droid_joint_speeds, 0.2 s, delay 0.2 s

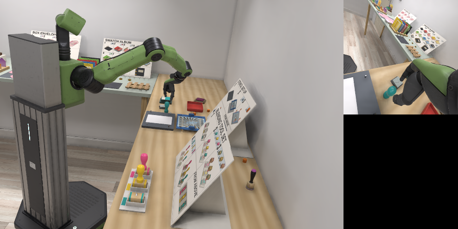R joints -34 134 85 56 86, 504 -350 100, -2 1 -100, 39 92 0, 27, tips 15 17 124, 15 75 125, 6 44 74, -10 40 66. Torso joints 514. Base. Camera -901 -1200 675, 80 46 -39, 53 -84 10

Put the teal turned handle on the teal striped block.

[-0.08, -0.05, 0.08, -0.13, -0.12, 0.72, 0.000, 0.000, 0.000, 0.000, 0.000, 0.000, 0.000, 0.000, 0.000, 0.000, 0.000, 0.000, 0.000, 0.000, 0.000, 0.00]
